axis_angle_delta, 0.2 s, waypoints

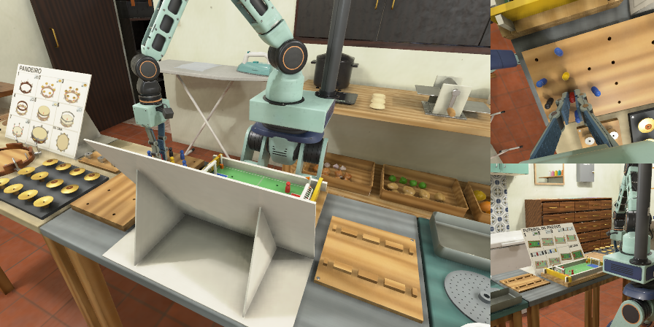R 367 -304 865, 0 1 -100, 100 -1 0, 13. Base. Camera 960 274 1296, -79 -36 -50, -42 91 1

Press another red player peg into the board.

position: 0.0 0.1 0.0; rotation: -0.30 0.93 -0.22 0.1; gripper: 0.0
base: 0.0 0.0 0.0
